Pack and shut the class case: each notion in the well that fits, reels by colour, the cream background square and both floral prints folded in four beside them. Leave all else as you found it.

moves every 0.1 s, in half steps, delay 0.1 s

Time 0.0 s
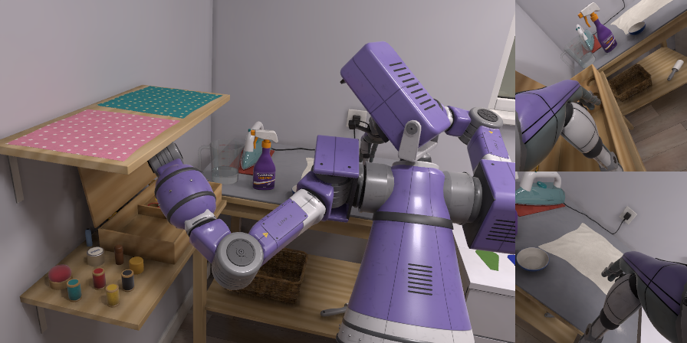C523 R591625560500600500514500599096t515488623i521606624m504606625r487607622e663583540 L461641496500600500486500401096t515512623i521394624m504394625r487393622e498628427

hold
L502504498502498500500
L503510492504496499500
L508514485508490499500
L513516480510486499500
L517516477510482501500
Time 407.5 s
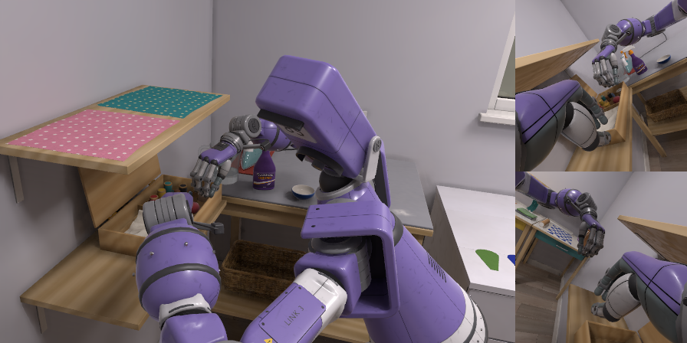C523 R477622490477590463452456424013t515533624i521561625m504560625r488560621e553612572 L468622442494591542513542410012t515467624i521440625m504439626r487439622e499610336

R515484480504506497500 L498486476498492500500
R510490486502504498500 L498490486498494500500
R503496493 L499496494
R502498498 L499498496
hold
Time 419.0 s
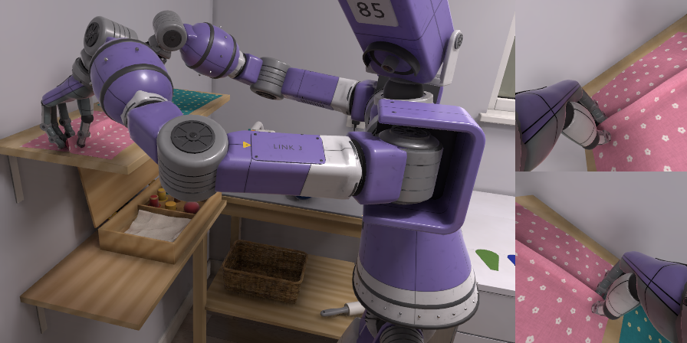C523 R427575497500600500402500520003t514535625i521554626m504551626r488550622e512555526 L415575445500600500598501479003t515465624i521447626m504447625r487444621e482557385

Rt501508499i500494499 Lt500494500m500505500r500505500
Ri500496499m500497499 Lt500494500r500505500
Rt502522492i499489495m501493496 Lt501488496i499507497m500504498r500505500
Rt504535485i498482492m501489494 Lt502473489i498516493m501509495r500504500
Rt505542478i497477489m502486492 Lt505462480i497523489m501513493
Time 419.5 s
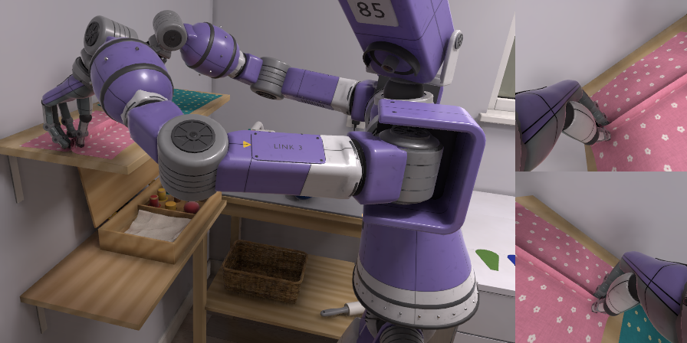C523 R427574498500600500402500520000t515536626i521551626m504550627r488547622e512555526 L416574445500600500598500479000t515463625i522449626m504451626r487452622e482557386

Lt505461480i498524488
Rm503489494 Li501525488
Rt505540479
R498500502i496476488 L498500500
R496482499500502502500 L498482500
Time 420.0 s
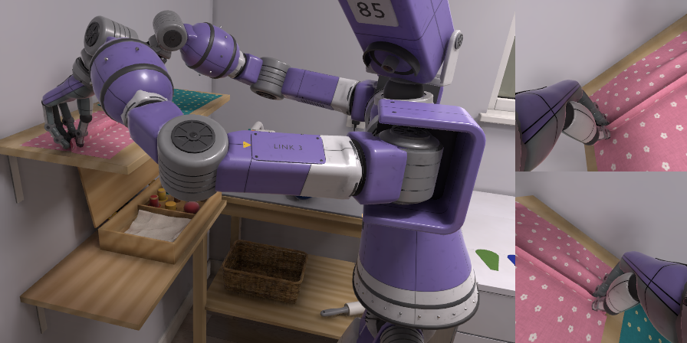C523 R427574497500600500402500520000t515539625i522551626m504547626r488547622e512555526 L416574445500600500598500479000t516462625i522450626m506452626r487453621e482557386

R493464497501502504500 L496464503501500504500m499512493
R495452497503502508500 L496450503501500508500
R496452499503500510500 L498452502502500512500
R492454501502500516500 L495454505502500516500
R488460504503500518500 L490460503502500516500
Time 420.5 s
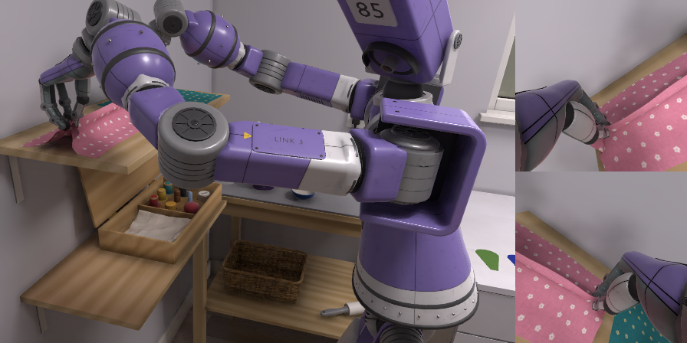C523 R425564497494600502403493521000t515539625i522552626m504547626r488547622e512550524 L414564445493600501598507480000t515459624i522449626m503452626r487453621e482553387

R490476503504500512500 L492478503504502512500
L496494501
R498502498500500500500 L498502498500500500500
hold
hold
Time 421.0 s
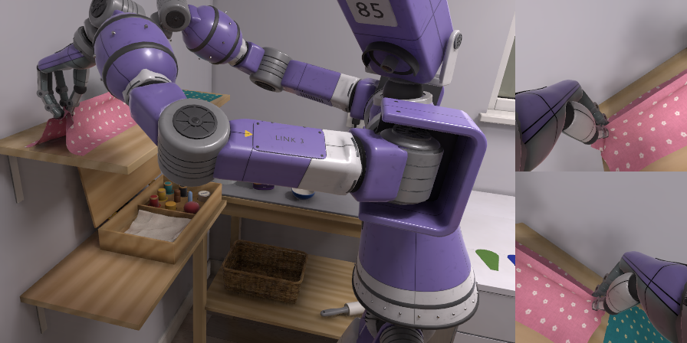C523 R423560497487599503403486521000t515539625i522552626m504547626r488547622e512549524 L413560446486599503597514479000t514459624i522449626m503451626r487453621e482552386

hold
R500502500 Lt506465481
R500504500
hold
hold
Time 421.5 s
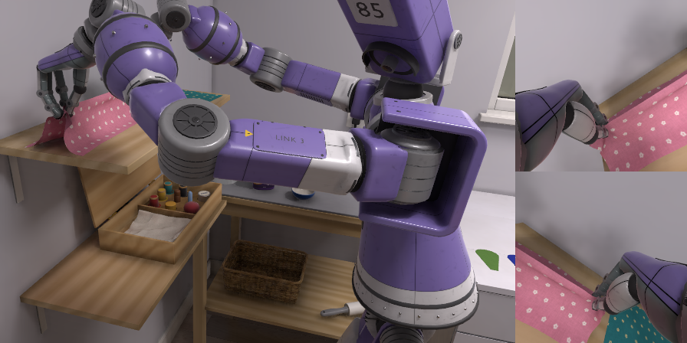C523 R423560497487599503403486521000t515539625i522552626m504547626r488547622e512549524 L413560446486599503597514479000t514459624i522450626m503451626r487453621e482551386

hold
hold
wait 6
R498492500500500502500 L496494501500500502500
R494484503501500504500 L492486501501500504500
R490474503501500508500 L488474502501500508500
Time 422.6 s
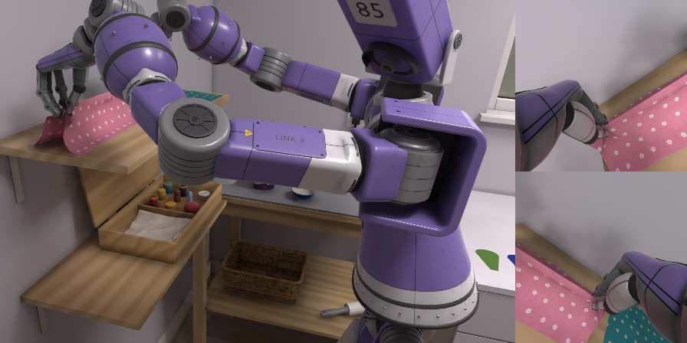C523 R423559498486599503403485521000t515539625i522552626m504547626r488547622e512549524 L412559446486599503597515479000t513459624i522450626m503451626r487453621e482551386

R487468506502500512500 L482466505502500512500
R481460509502500516500 L475460506502502516500
R477454509505500519500 L469456507505502518500
R471456506505500521500 L465460507505500521500
R463462508505500523500 L463464508505500523500
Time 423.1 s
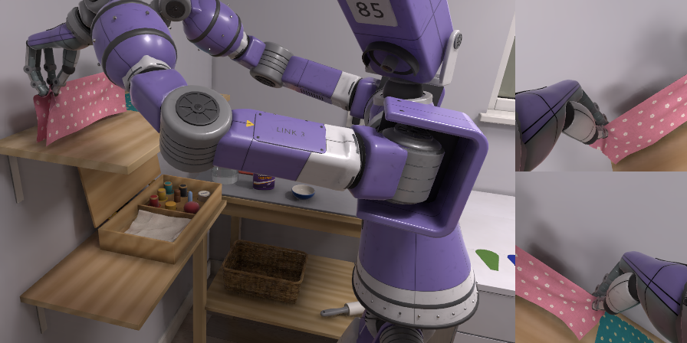C523 R418549499473596506406472521000t515539625i522552626m504547626r488547622e512546523 L406549448474596506594527479000t513459624i522450625m503451626r487453621e483548389

R457468510506500525500e499492494 L459468508506500525500
R457474510506500525500 L459472508506500525500
R461480512503500520500 L463480508505500519500
R469488509502500514500 L468488505502500516500
R477492507502500512500 L476492504502500512500e501494506
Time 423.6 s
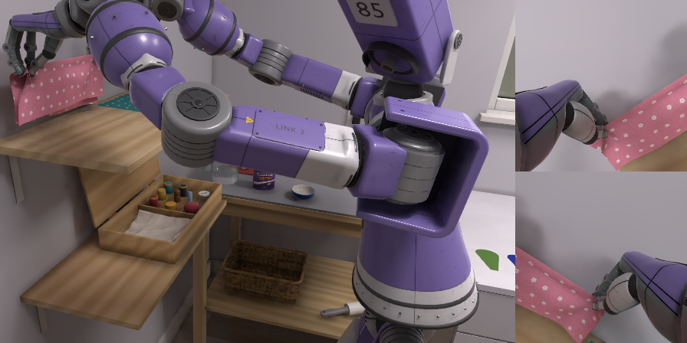C523 R407541502455589510413454519000t515539625i522552626m504547626r488547622e511544521 L395541450455589510587546480000t513459624i522451625m503450626r487453621e482547392

R487496506 L484496500e502494502
R493498505501500504500
R498502502 L498504498500498502500
hold
L500500498500500500500
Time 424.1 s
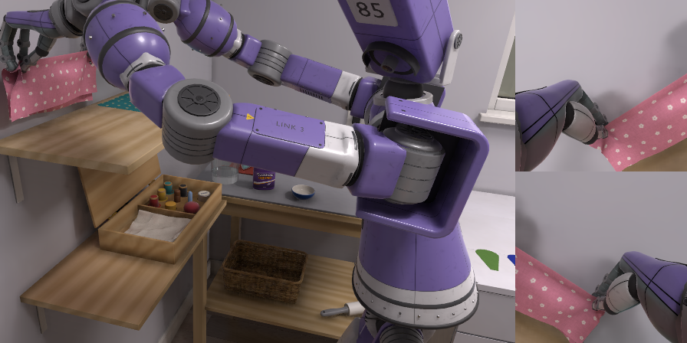C523 R404540503451586510416450519000t515539625i522552626m504547626r488547622e511544519 L392540451451587510585550481000t513459624i522451625m503450626r487453621e483546393

hold
hold
L500502498
hold
hold
R500504502 L500502498
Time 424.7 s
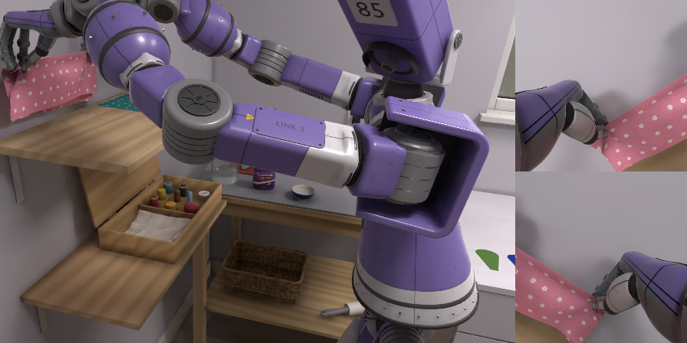C523 R404540503451586510416450519000t515539625i522552626m504547626r488547622e511544519 L392540451451587510585550481000t513459624i522451625m503450626r487453621e483546393

R502512502 L504510497
R506522501 L507520495
R512534498502502500500 L511532492502500500500
R519542495 L519540491
R530544496 L532544487
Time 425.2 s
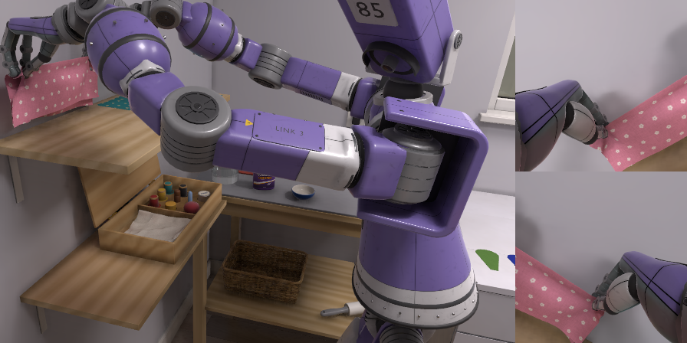C523 R405544502451586511416449519000t515539625i522552626m504547626r488547622e511547522 L393544450451587511584550481000t513459624i522451625m503450626r487453621e482549390

R544544494 L546544485
R553538490 L553536486
R559534489e525522543 L555532486
R557532490 L555530486
R555534490499500496500 L557534486
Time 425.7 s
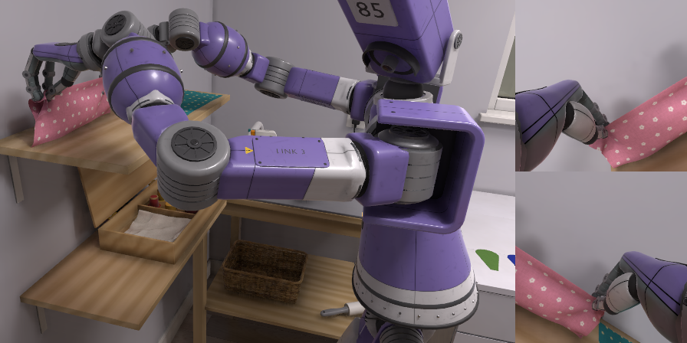C523 R416554500450586511416449519000t515539625i522552626m504547626r488547622e516555532 L405554448451586511584551481000t513459624i522451625m503450627r487453621e484558379

R555534490 L556534484499500496500e512516458
R557530490499500496500 L556530482e512510460
R561528489499500494500 L558528481497500494500
R561526489499502494500 L560528483
R559526489499502494500e519508521 L560526483499500494500
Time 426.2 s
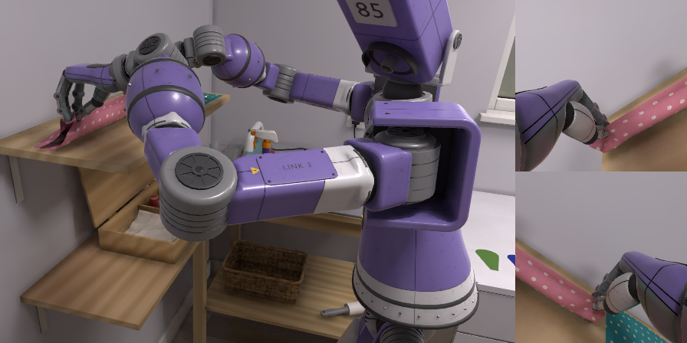C523 R431562496452587511415451519000t515539625i522552626m504547626r488547622e521561540 L420562444452587511585549481000t512459624i522451625m503450627r487453621e487563368

R559528491499500494500e519506521 L562528483499498492500
R559524491499500492500e519506519 L562526483
R557524492499502492500 L558526485497500494500
R551518490499502494500 L551520486497500492500
R543518492499500494500 L539516488499500492500
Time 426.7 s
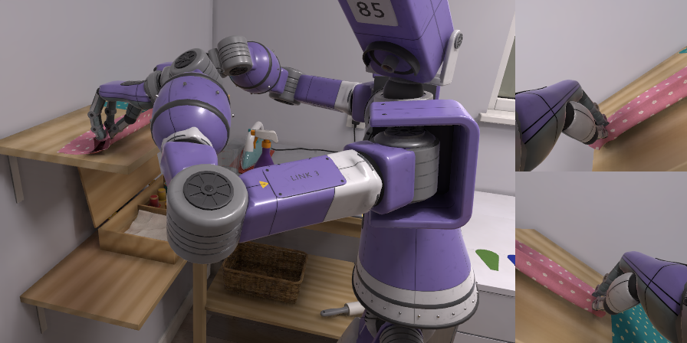C523 R446568493455589510413454519000t515539625i522552626m504547626r488547622e525563544 L436568440455589510587546481000t512459624i522451625m503450627r487453621e490565361

R532512495499500494500 L527510490
R520508499 L517506491499500496500
R510504501 L509504495
hold
hold
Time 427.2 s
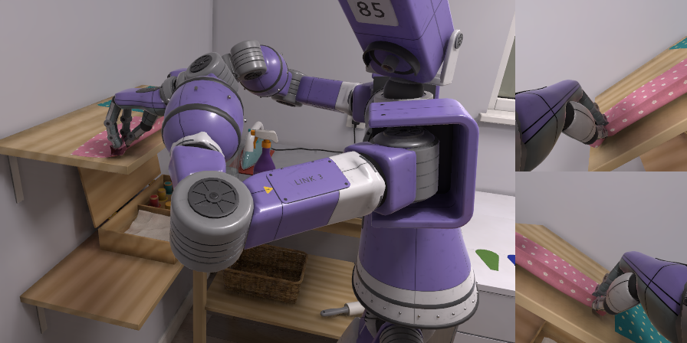C523 R454570491458590509412457520000t515539625i522552626m504547626r488547622e527564546 L442570439459590510588543481000t512459624i522451625m503450627r487453621e492566359

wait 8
R504500501500500498500i496476488m501489493 L504500497t507466482r500499500
R506500499t503525488i498488495m501498497r499507501 L506500497498498500500t505479490i498510495m501504496r500493501
R508498499t500500497i499506499m500513499r499515501 L506498497t503503498i499491500m501488500r499484501
R508498499t499484499i499517499m499518500r500519500 L506500497498500498500t503518501i499481501m501484500r500475502
R506500499502500498500t498480500i499519499m499522501 L506498499t503521501i500479500m501480500r500482500
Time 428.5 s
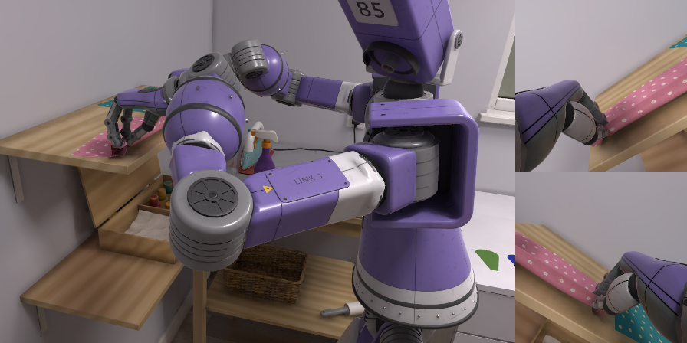C523 R455570491459591509412458520000t517541624i523554626m505551625r487553622e527564546 L443570438458591509589542481000t512458623i521449625m503447626r487447622e491566359

R506500497i499516499m500515500r501508499 L504498501t501519502i500483500m500487499r501490499
Rt500493501i499506500m500507500r500507499 Lt500507500i500493499m500494499
R502500498t500499500i499500500r500505500 L502500502t500501500i500499500
Rm500499500
Ri500499500
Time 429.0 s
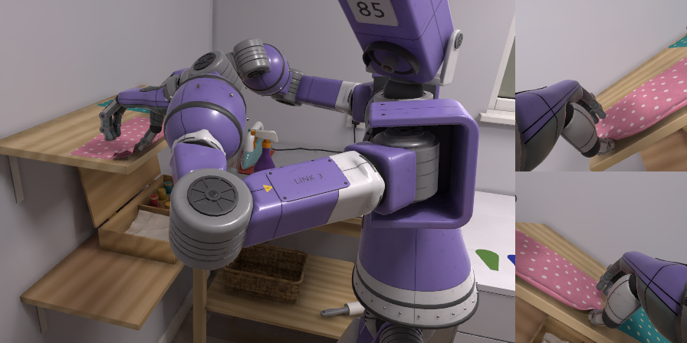C523 R456570490460591510411458520036t515522625i521572625m504572625r487571621e526564546 L444570438459591509589542480035t515479624i521428625m504428625r488429622e491566359

hold
hold
R504494499498500500500 L502494500
R508486501498500498500 L506486501500502498500
R507474503497502494500 L506474501499502494500
R503464504497502490500 L500466502499502490500
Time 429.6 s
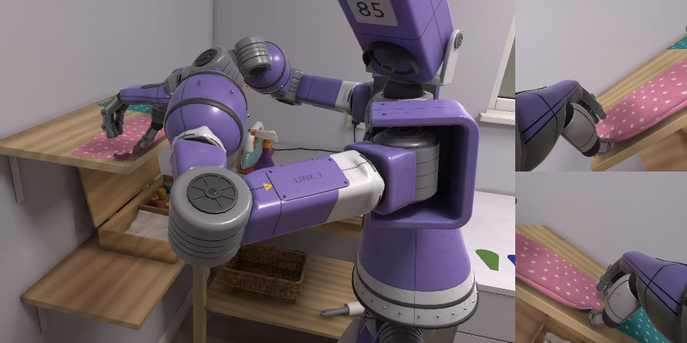C523 R457568490461591509411460520034t515523624i521571625m504571625r487572622e526563546 L445568439460591509589541480034t515478624i521429626m504428625r488428622e491565359

R490458503495500482500 L490462503496502484500
R481458505495500477500e483458480 L482460505495500479500
R469458507495500477500 L473460506494500475500
R465464507495500479500 L467462509495500477500
R465474507495500482500 L465470509495500482500
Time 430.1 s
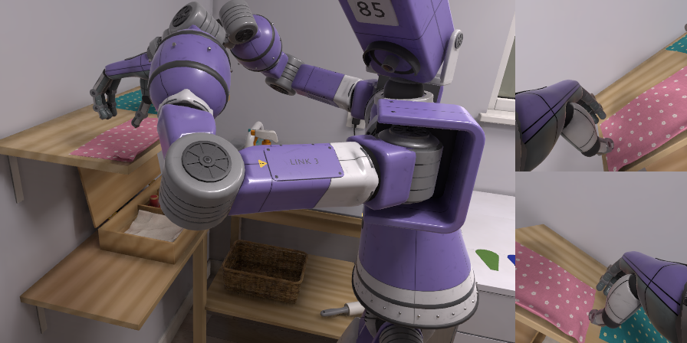C523 R453558491477597505405477522034t515523624i521571625m504571625r487572622e523554541 L441558440477597505595523478034t515478624i521429626m504428625r488428622e488557366

R471482506498500488500 L471480506496500488500
R479488505499500492500 L479488505499500492500
R486492504499500496500 L486492504
R492496501 L492498501
hold
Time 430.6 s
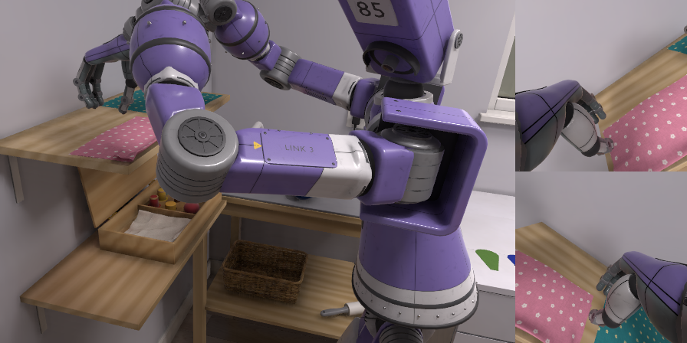C523 R447554493487599503404486523034t515523624i521571625m504571625r487572622e519549536 L436554441486599503596514477034t515478624i521429626m504428625r488428622e485552374

hold
L500500500
hold
hold
R500500502
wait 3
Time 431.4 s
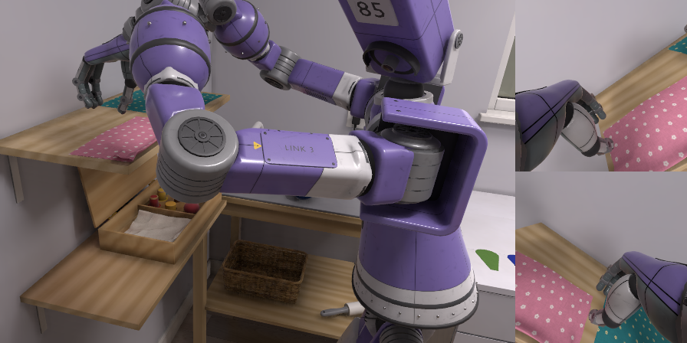C523 R447554493486599503404486523034t515523624i521571625m504571625r487572622e519549536 L435554441486599503596515477034t515478624i521429626m504428625r488428622e485552374

B500499500
B500495500
B500490500
B500485500
B500480500
B500475500
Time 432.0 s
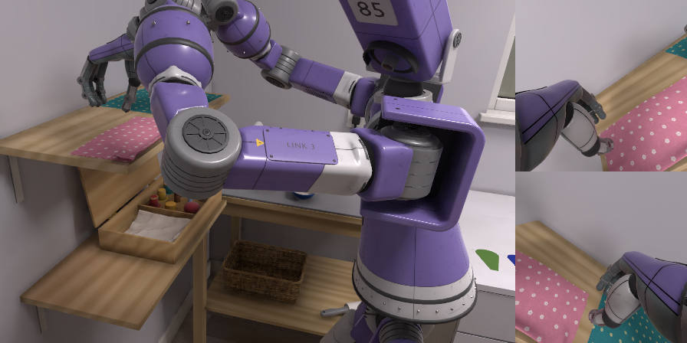C523 R448554497486599503404486523034t515523624i521571625m504571625r487572622e520549539 L436554445486599504596515477034t515478624i521429626m504428625r488428622e486552377

B500472500
B500469501
B500466501
B499464500
B499463500
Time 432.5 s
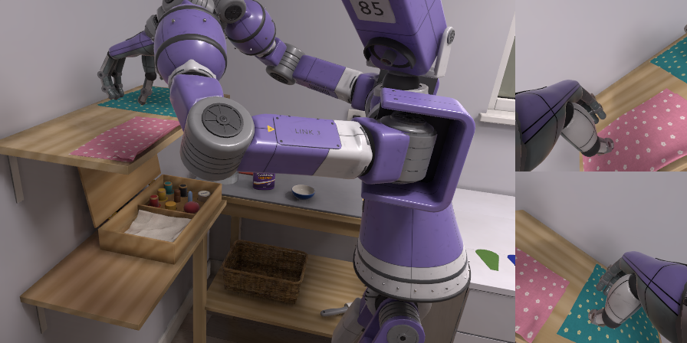C523 R452554513486599503404486522034t515523624i521571625m504571625r487572622e523549554 L440554461486599503596515477034t515478624i521429626m504428625r488428622e490552392

B500463500
R500498500 B500463501
B500464500
B500466500
B500468500
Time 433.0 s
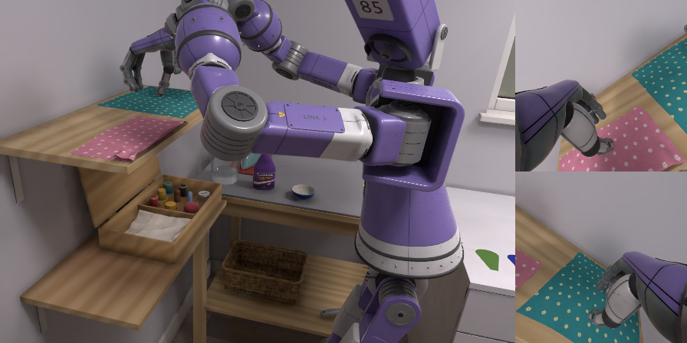C523 R456554533486599503404486522034t515523624i521571625m504571625r487572622e528549573 L445554481486599503596515477034t515478624i521429626m504428625r488428622e495552411

B499470501
B499474500
B500479500
B500483500
B500488500
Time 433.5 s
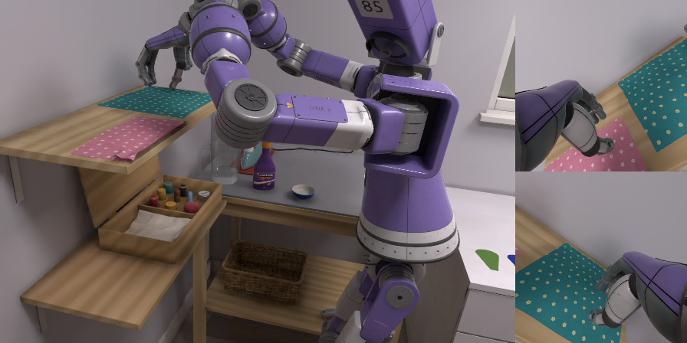C523 R460554546486599503404486522034t515523624i521571625m504571625r487572622e531549588 L449554494485599503596515478034t515478624i521429626m504428625r488428622e498552426

B500494500
hold
hold
hold
hold
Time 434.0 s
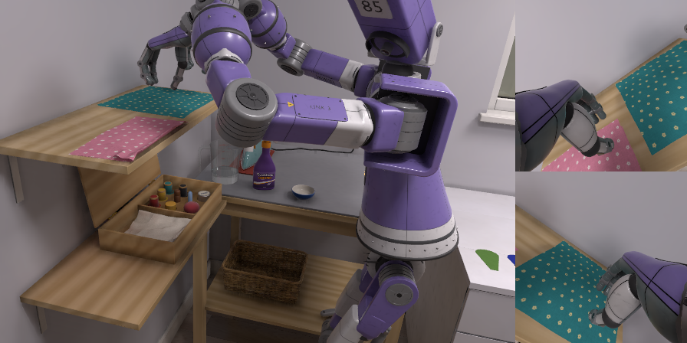C523 R460554547486599503404486522034t515523624i521571625m504571625r487572622e532549591 L449554496486599503596515478034t515478624i521429626m504428625r488428622e499552429

hold
hold
hold
hold
R504502526t500494500i500505500m500505500r500505500 L502502524t500505500i500495500m500495500r500495500
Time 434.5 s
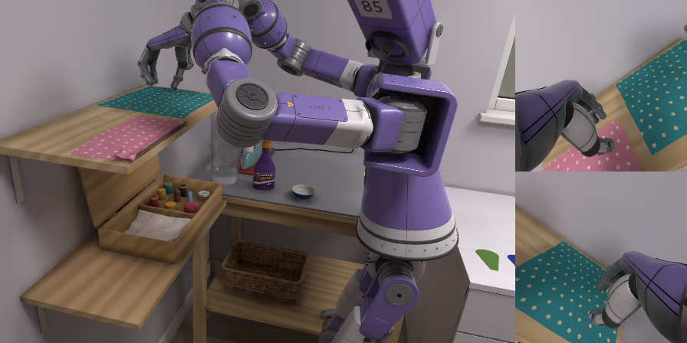C523 R460554548486599503404486522034t515523624i521571625m504571625r487572622e532549591 L449554496486599503596515478034t515478624i521429626m504428625r488428622e499552429

R506506554t500489500i500511500m500511500r500511500 L503502548t500510500i500490500m500490500r500489500
R508508566t500489500i500511500m500511500r500511500 L503502562t500511500i500489500m500489500r500489500
R507506562 L503502560
R509506559m500503500 L504502556500500498500
R508506555502502500500 L505502550
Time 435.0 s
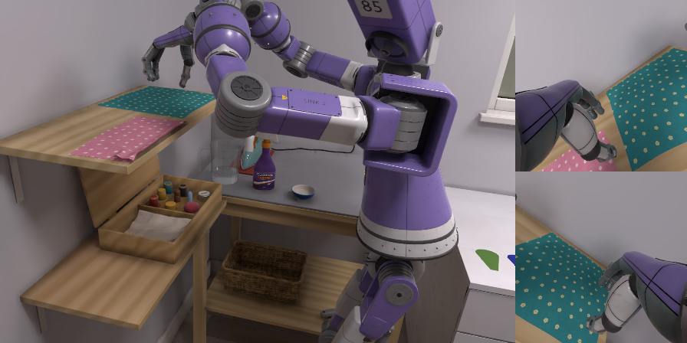C523 R462555562486599503404486522056t515511624i521583625m504583625r487583622e537552598 L450555509486599503596514477056t515489624i521417626m504417625r488417622e497551438

R505504536 L503500534
hold
R500500500 L500500500
hold
hold
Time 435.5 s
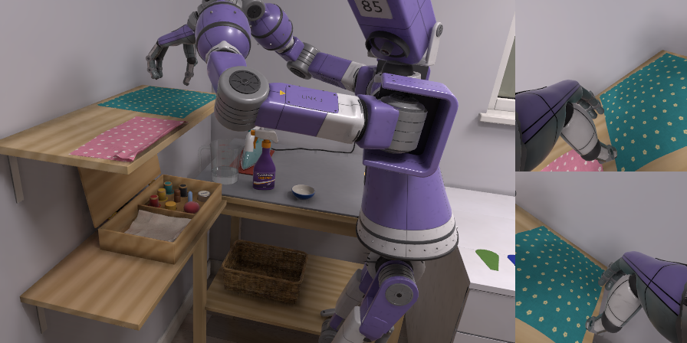C523 R463556568486599504404486523057t515511624i521583625m504583625r487583622e541553602 L450555514487599503596514478058t515490624i521417626m504417625r488417622e496550445

hold
R494500503500500498500 L494502503500502500500
R486502502 L486504504
R476504504499502496500 L475506506500502498500
R473508506497504496500 L467508511499504496500
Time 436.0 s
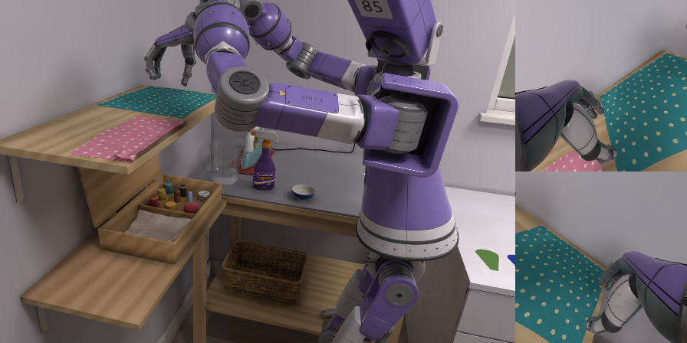C523 R461556568487599503404487523057t515511624i521583625m504583625r487583622e540553601 L448555515487599503596514477058t515490624i521417626m504417625r488417622e496550445

R467512509497504494500 L464512513499504494500
R463518510499504494500 L462516516499504494500
R463520510499502494500 L460522514497504494500
R465524507497502494500 L460528514497504494500
R469528509497502494500 L463530511499502496500
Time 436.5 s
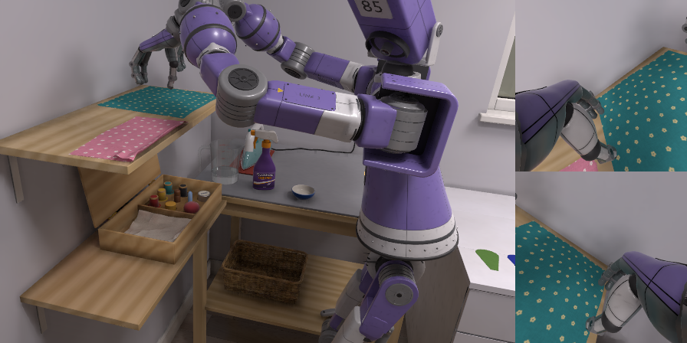C523 R452560570493600502404493526057t515511624i521583625m504583625r487583622e536553596 L438560518493600502596507473058t515490624i521417626m504417625r488417622e496550451

R473532506499502494500 L467532509499502496500
R477536505499502494500 L473536508499500494500
R481536505499500494500e493506491 L477538505499500494500
R488532504499500496500e497504496 L482536505499500496500
R492524501500500498500 L488530504499500496500
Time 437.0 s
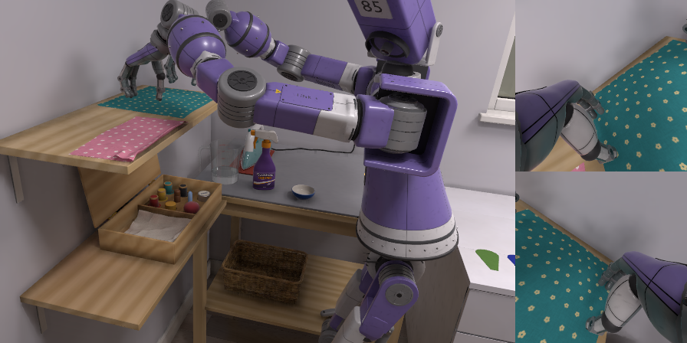C523 R446569572499600500404499527057t515511624i521583625m504583625r487583622e532554592 L431569521499600501596502472058t515490624i521417626m504417625r488417622e496552457

R496518499500500498500 L494522501
R498514500 L496514501
R498506500 L498506500500500500500
hold
hold
hold
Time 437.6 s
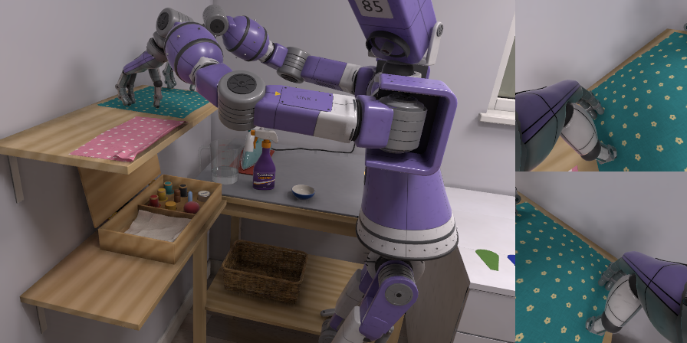C523 R445573572501600500404501528057t515511624i521583625m504583625r487583622e532556591 L430573521500600501596500472058t515490624i521417626m504417625r488417622e496554459

hold
hold
R500498498
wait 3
R500502500 L500502500
R500508500 L500508500
R500510500 L500510500
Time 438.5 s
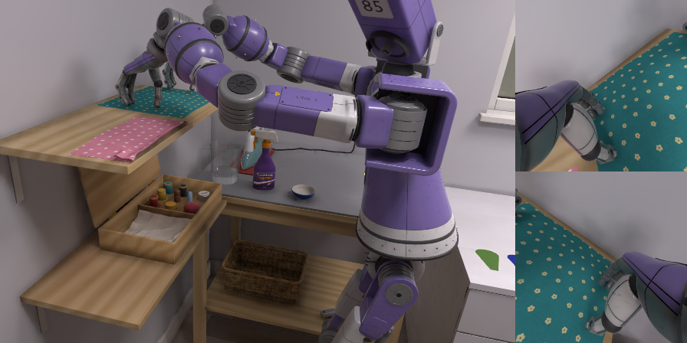C523 R445573572500600500404500528057t515511624i521583625m504583625r487583622e532555591 L430574521500600501596500472058t515490624i521417626m504417625r488417622e496554459

R500506500 L500506500
R500504500 L500504500
R500504500
R500504500 L500506500
R500504500
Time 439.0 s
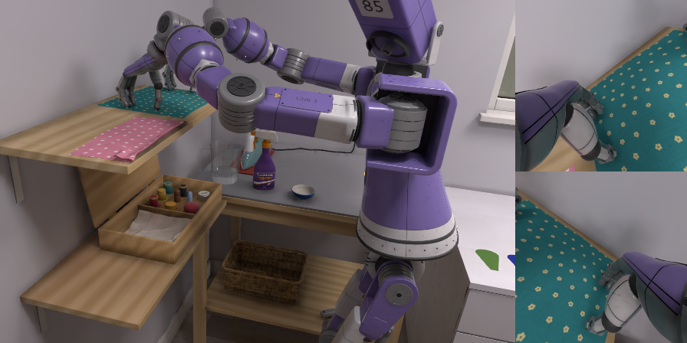C523 R445574572500600500404500528057t515511624i521583625m504583625r487583622e532557591 L430575521500600501596500472058t515490624i521417626m504417625r488417622e496555458

R500504500
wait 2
Rt500506500i500495500m500495500r500495500 Lt500494500i500505500m500505500r500505500
L498504500
Ri500495500m500495500r500495500 Lr500505500
Rt500504500i500495500m500495500r500495500 Lt500495500i500505500m500505500r500505500
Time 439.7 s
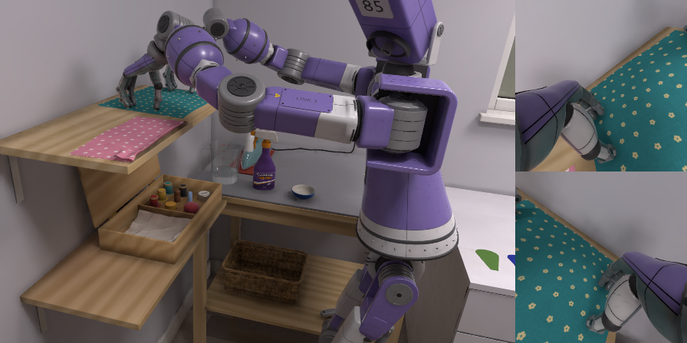C523 R445575572500600500404500528051t515515624i521579625m504580625r487580622e532557592 L430575521500600501596500472052t515487624i521420626m504420625r488420622e496555458

Rt500504500i500495500m500495500r500495500 L500502500t500496500i500505500m500505500r500505500
Ri500495500m500495500r500495500 Lt500496500i500505500m500505500r500505500
Rt500504500i500495500m500495500r500494500 Lt500496500i500506500m500505500r500505500
Rt500504500i500495500m500495500r500494500 Lt500496500i500506500m500505500r500506500
R500504500t500504500i500495500m500495500r500494500 Lt500496500i500506500m500505500r500506500
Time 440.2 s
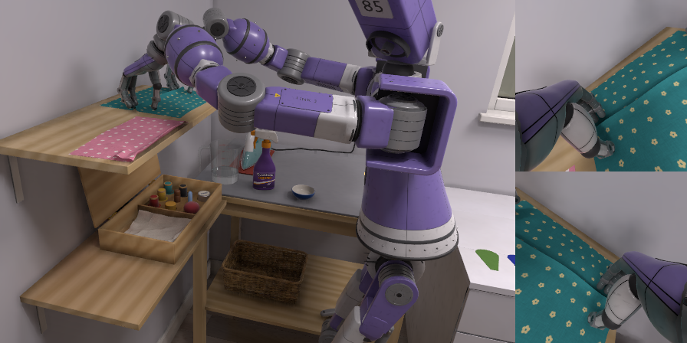C523 R445575572500600500404500528039t515519624i521573625m504573625r487573622e532557592 L430575521500600501596500472041t515482624i521425626m504427625r488427622e496555458

Rt500504500i500495500m500496500r500494500 Lt500495500i500506500m500505500r500506500
Rt500504500i500495500m500495500r500494500 Lt500495500i500506500m500505500r500506500
Rt500504500i500495500m500496500r500494500 Lt500495500i500506500m500505500r500506500
Rt500505500i500495500m500495500r500494500 Lt500495500i500507500m500505500r500506500
Rt500505500i500494500m500495500r500494500 Lt500495500i500507500m500505500r500506500
